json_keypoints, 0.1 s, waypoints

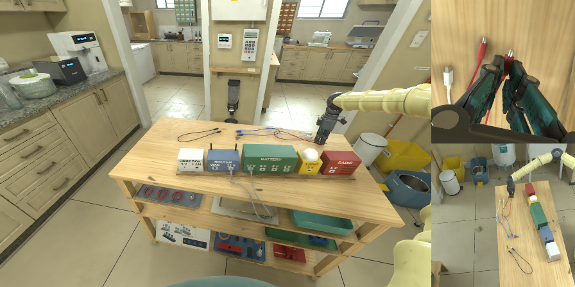R 800 -708 58, -2 -2 -100, -84 55 1, 11. Base. Camera 136 -14 631, 78 -11 -62, -14 -99 0
{"arm": {"points": [801.8, -706.2, 178.4, 812.4, -716.5, 58.4, 786.8, -699.8, 58.6]}, "base": [0.0, 0.0, 0.000]}

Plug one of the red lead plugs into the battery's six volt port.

{"arm": {"points": [801.7, -702.9, 185.5, 807.9, -710.3, 65.4, 791.1, -699.4, 65.6]}}
